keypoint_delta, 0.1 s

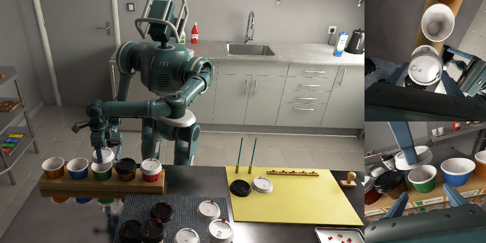R -322 810 1011, -2 37 -93, -100 0 2, 89. L -313 732 942, 0 100 0, -8 0 100, 81. Base. Camera 898, 1 52 85, 100 -3 0

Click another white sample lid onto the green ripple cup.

R500506490 L497508498500499492501499509 B500500500
